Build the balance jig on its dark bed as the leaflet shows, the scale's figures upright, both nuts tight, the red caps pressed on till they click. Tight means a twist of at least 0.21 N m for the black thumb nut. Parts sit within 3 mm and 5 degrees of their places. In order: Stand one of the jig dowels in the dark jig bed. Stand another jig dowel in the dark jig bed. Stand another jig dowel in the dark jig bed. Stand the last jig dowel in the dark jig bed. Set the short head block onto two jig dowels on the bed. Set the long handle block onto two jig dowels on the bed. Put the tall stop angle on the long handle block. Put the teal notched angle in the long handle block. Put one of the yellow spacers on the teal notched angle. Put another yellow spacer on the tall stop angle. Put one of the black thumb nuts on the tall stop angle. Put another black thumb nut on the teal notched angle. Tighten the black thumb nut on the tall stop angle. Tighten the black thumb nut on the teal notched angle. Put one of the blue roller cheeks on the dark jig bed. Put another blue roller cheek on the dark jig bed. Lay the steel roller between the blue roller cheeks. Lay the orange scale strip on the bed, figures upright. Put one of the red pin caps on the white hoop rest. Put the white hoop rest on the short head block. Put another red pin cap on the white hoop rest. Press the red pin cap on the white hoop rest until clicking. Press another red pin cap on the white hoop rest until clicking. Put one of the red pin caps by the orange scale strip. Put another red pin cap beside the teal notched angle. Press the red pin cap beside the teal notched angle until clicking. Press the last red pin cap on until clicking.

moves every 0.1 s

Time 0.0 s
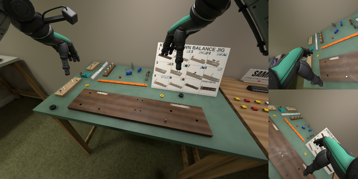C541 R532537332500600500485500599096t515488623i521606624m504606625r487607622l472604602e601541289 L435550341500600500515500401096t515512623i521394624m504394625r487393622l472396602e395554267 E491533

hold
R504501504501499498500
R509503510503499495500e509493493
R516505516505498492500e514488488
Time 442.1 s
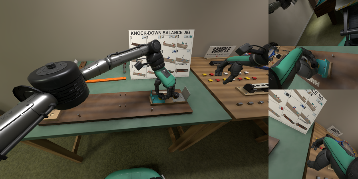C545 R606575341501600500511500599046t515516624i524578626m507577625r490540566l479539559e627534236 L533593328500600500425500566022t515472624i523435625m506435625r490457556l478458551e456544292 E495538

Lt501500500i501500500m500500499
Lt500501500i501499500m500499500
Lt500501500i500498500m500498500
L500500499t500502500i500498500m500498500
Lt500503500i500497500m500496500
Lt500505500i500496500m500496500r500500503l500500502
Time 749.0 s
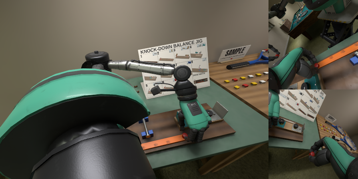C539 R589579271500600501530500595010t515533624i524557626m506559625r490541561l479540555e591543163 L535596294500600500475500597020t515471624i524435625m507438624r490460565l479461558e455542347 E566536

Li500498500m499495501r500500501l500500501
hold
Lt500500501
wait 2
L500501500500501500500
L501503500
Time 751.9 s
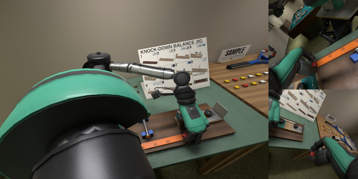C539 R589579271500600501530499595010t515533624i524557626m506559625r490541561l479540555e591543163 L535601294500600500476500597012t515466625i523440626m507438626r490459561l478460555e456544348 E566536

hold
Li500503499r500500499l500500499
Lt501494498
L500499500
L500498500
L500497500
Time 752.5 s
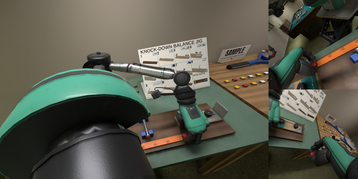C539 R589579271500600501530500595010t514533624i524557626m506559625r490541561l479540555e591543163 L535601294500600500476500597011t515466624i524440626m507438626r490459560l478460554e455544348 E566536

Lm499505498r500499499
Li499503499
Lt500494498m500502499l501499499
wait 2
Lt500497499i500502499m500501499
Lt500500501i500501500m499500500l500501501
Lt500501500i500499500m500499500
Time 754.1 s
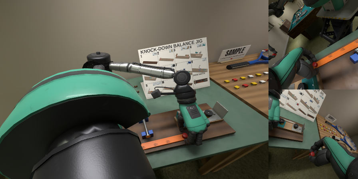C539 R589579271500600501530500595010t515533624i524557626m506559625r490541561l479540555e591543163 L535601294500600500476500597026t516474624i524433626m506433625r490459563l478461558e455543348 E566536

Ll501500501
hold
Lt499501500
Lt499500500
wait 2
L500493500
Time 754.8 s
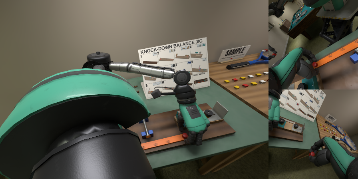C539 R589579271500600501530500595010t515533624i524557626m506559625r490541561l479540555e591543163 L535601294500600500476500597027t515475624i524433626m506433625r490460566l479461559e455543348 E566536

L500486500i500499500m500499500
L501480500500499500500
L504477501500496500500t499501500m500498500
L508475503500492500500m500499500
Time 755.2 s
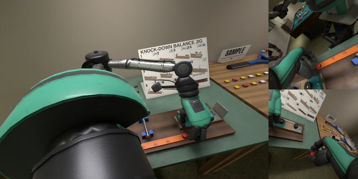C539 R589579271500600501530500595010t515533624i524557626m506559625r490541561l479540555e591543163 L536592294500600500472500596028t515475624i524432626m506431625r490460566l479461559e455542347 E566536

L511475504500488500500t499502500i500499500m500498500
L513476504500485500500t500501500m500499500
L513477505500485500500i500498500
L514481507500484500500
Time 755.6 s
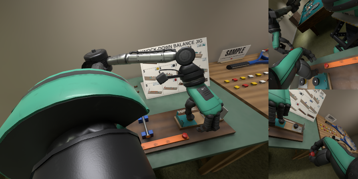C539 R589579271500600501530500595010t515533624i524557626m506559625r490541561l479540555e591543163 L542582297500600500452499588031t515476624i524430626m506430625r490460566l479461559e455541348 E566536

L516487510500483500500
L517492512500483499500
L518495514500484499500
L518497515500483500500
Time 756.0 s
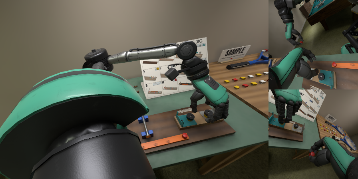C539 R589579271500600501530500595010t515533624i524557626m506559625r490541561l479540555e591543163 L549579302500600500432500573031t515476624i524430626m506430625r490460566l479461559e456540348 E566536

L518498514500483500500
L518497514501483499500e505498501
L519497515501483499500e506498501
L518497515500483500500e508499502
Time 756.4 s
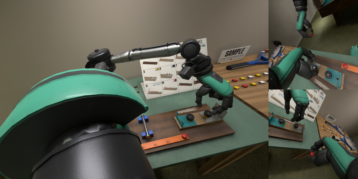C538 R590579271500600501530499595010t515533624i524557626m506559625r490541561l479540555e591543163 L556578308500600501418500557031t515476624i524430626m506430625r490460566l479461559e459541348 E566536

L518498515500484500500
L519496515501484499500
L519496515501483499500
L516497513500484500500
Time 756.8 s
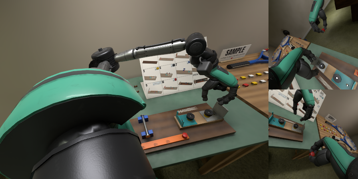C539 R589579271500600501530500595010t515533624i524557626m506559625r490541561l479540555e591543163 L565576315500600500405500532031t515476624i524430626m506430625r490460566l479461559e462540349 E566536

L513498510500487500500
L510498508501490499500
L508498506501493499500
L505499503500496500500
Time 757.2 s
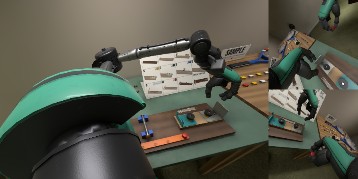C539 R589579271500600501530500595010t515533624i524557626m506559625r490541561l479540555e591543163 L569576318500600500402500519031t515476624i524430626m506430625r490460566l479461559e466541349 E566536

hold
hold
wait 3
B499500504
B497499511
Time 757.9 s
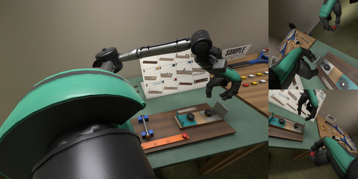C539 R589579271500600501530500595010t515533624i524557626m506559625r490541561l479540555e591543163 L569576318500600500402500519031t515476624i524430626m506430625r490460566l479461559e466541349 E566536

L499499500 B494498519
B492497527
B489496535
B487495542
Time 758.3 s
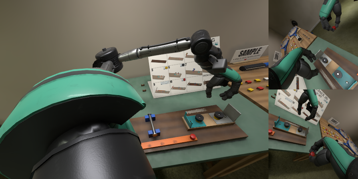C539 R589579271500600501530500595010t515533624i524557626m506559625r490541561l479540555e591543163 L569576318500600500402500519031t515476624i524430626m506430625r490460566l479461559e466541349 E566536

B485495549
B484494556
B482493562
B480492567
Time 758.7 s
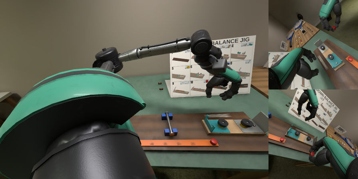C539 R589579271500600500530500595010t515533624i524557626m506559625r490541561l479540555e591543163 L569576318500600500402500519031t515476624i524430626m506430625r490460566l479461559e466541349 E566536

B478492572
B477491576
B476490580
B476490583
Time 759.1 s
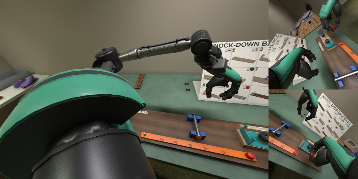C539 R589579271500600500530500595010t515533624i524557626m506559625r490541561l479540555e592543165 L569576318500600500402500519031t515476624i524430626m506430625r490460566l479461559e461541348 E566536

B475490584
B475490585
B475490586
B475490585
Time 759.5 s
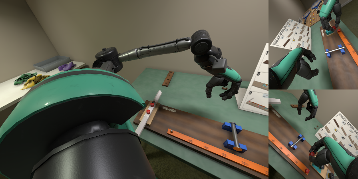C539 R589579271500600500530500595010t515533624i524557626m506559625r490541561l479540555e591543163 L569576318500600500402500519031t515476624i524430626m506430625r490460566l479461559e466541349 E566536

B475490584
B476490582
B476490579
B477491575
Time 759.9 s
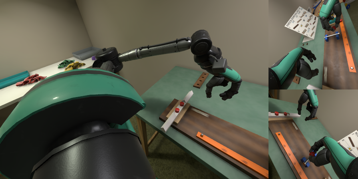C539 R589579271500600500530500595010t515533624i524557626m506559625r490541561l479540555e591543163 L569576318500600500402500519031t515476624i524430626m506430625r490460566l479461559e466541349 E566536

B479492571
B481492567
B482493561
B484494555
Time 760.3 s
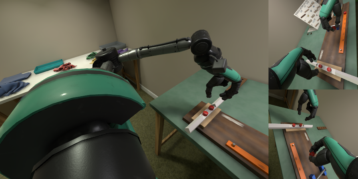C539 R589579271500600500530500595010t515533624i524557626m506559625r490541561l479540555e592543165 L569576318500600500402500519031t515476624i524430626m506430625r490460566l479461559e463541348 E566536

B486495548
B487495541
Rt502504499 B489496533
B492497526
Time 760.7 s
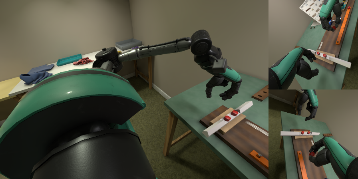C539 R589579271500600500530500595010t515533624i524557626m506559625r490541561l479540555e592543163 L569576318500600500402500519031t515476624i524430626m506430625r490460566l479461559e466541349 E566536

B495499518
B497499509
hold
hold
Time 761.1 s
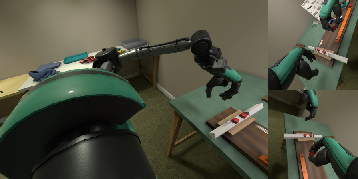C539 R589579271500600500530500595010t516533624i524557626m506559625r490541561l479540555e592543163 L569576318500600500402500519031t515476624i524430626m506430625r490460566l479461559e466541349 E566536

hold
hold
hold
E493500
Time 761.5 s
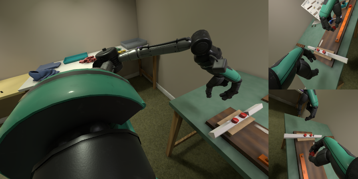C539 R589579271500600501530500595010t516533624i524557626m506559625r490541561l479540555e591543163 L569576318500600500402500519031t515476624i524430626m506430625r490460566l479461559e466541349 E566536

Rt500504499 E473500
E444500
E410500
E381500
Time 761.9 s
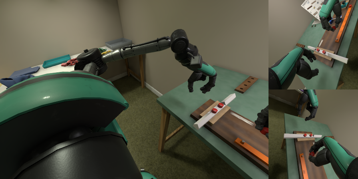C540 R580578287500600501512500599010t515533624i524557626m506559625r490541561l479540555e602542182 L551575329500600500400500500031t515476624i524430626m506430625r490460566l479461559e444541341 E555536

E358500
E346500
E344500
E353500
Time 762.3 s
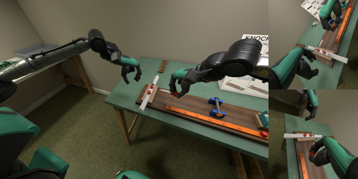C543 R530577323500600500452500588010t515533624i524557626m506559625r490541561l479540555e609541250 L482574340500600500419500442031t515476624i524430626m506430625r490460566l479461559e388539288 E520536

E373500
E402501
E437501
hold
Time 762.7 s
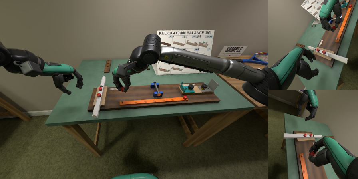C544 R484577326499600500418500557010t515533624i524557626m506559625r490541561l479540555e587541297 L433574321500600500454500411031t515476624i524430626m506430625r490460566l479461559e373539232 E493536

hold
hold
Rt499504499
hold
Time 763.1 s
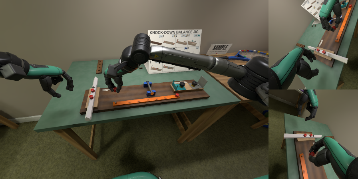C544 R479577326499600500415500553010t515533624i524557626m506559625r490541561l479540555e584541301 L429574318500600500458500409031t515476624i524430626m506430625r490460566l479461559e373539226 E490536

hold
R499505500500503500500
R498510499500507500500
R497516498500511500500
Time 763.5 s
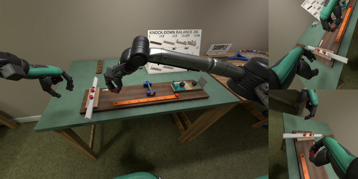C544 R479579326499600500418500557010t514533624i524557626m506559625r490541561l479540555e584542301 L429574318500600500458500409031t515476624i524430626m506430625r490460566l479461559e373539226 E490536

R497520498500514500500
R497522498500515499500
R496522498500514499500
R496522498500511500500
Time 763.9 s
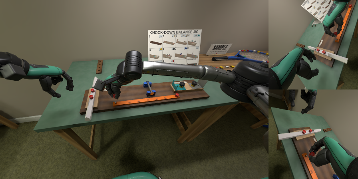C544 R478588325500600500431500572010t514533624i524557626m506559625r490541561l479540555e580545302 L429574318500600500458500409031t515476624i524430626m506430625r490460566l479461559e373539226 E490536

R498522499500508500500
R500517500
R500511500
R500505500
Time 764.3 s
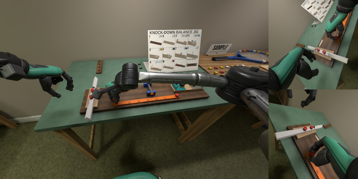C544 R477595325500600500436500577010t514533624i524557626m506559625r490541561l479540555e579548302 L429574318500600500458500409031t515476624i524430626m506430625r490460566l479461559e373539226 E490536

hold
hold
R501500500
R501501500
R501502499
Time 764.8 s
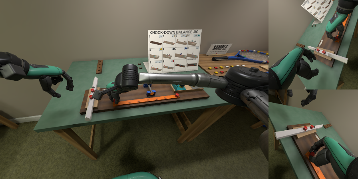C544 R477596325500600500436500577010t514533624i524557626m506559625r490541561l479540555e579548302 L429574318500600500458500409031t515476624i524430626m506430625r490460566l479461559e373539226 E490536

R500502499
R500503499t501504499
R500503500
R500503500
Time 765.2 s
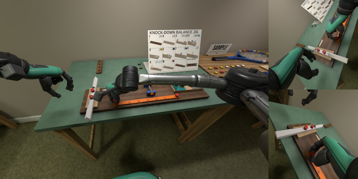C544 R477597325500600500436500577009t515533624i524557626m506559625r490541561l479540555e579549302 L429574318500600500458500409031t515476624i524430626m506430625r490460566l479461559e373539226 E490536

hold
hold
hold
hold
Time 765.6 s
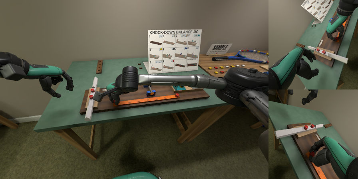C544 R477598325500600500436500577010t515533624i524557626m506560625r490541561l479540555e579549302 L429574318500600500458500409031t515476624i524430626m506430625r490460566l479461559e373539226 E490536

hold
R501501499
R501502499
R500502499
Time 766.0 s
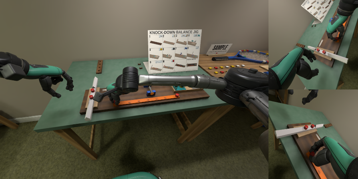C544 R477598325500600500436500577010t515534624i524557626m506560625r490541561l479540555e579549302 L429574318500600500458500409031t515476624i524430626m506430625r490460566l479461559e373539226 E490536

R500502500
hold
Rt501503499r500500499
hold
hold
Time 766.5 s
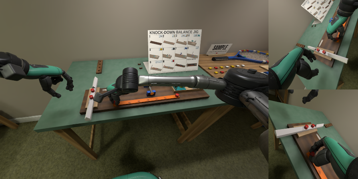C544 R477599325500600500436500577010t515534624i524557626m506560625r490541560l479540555e579550302 L429574318500600500458500409031t515476624i524430626m506430625r490460566l479461559e373539226 E490536

Rt500502500i500499500m500499500
Rt499500500i500499500m500500501r500500501
Rt500499500i500501500m500501500
Rt500498500i500502500m500502500
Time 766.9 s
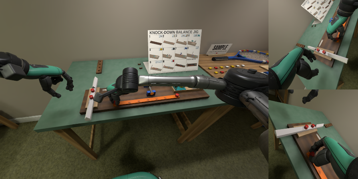C544 R477599325500600500436500577011t514533624i524558626m506561626r490541561l479540555e579550302 L429574318500600500458500409031t515476624i524430626m506430625r490460566l479461559e373539226 E490536

Rt500498500i500503500m500503499
Rt500497500i500503500m500503500
Rt500496500i500507500m500504500r500500502l500500502
Ri500506499r500499503
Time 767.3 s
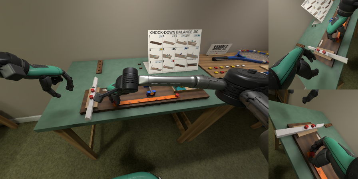C544 R477599325500600500436500577020t514529624i524563626m506565626r490541562l479540556e579550302 L429574318500600500458500409031t515476624i524430626m506430625r490460566l479461559e373539226 E490536

Rt501498500
Rr500500502l500500502
Rr500500502
hold
Rl500499501
Rl500499501
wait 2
R500498499
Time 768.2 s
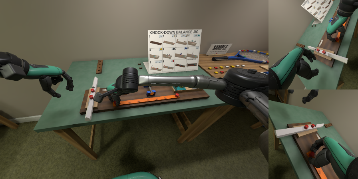C544 R477598325500600500436500577023t515528624i524566625m506566626r490540566l479539559e579550302 L429574318500600500458500409031t515476624i524430626m506430625r490460566l479461559e373539226 E490536

R500495499
R500493500
R501492500t500501500i500498500m500498499
R500492500t500504499i500499500m500497499
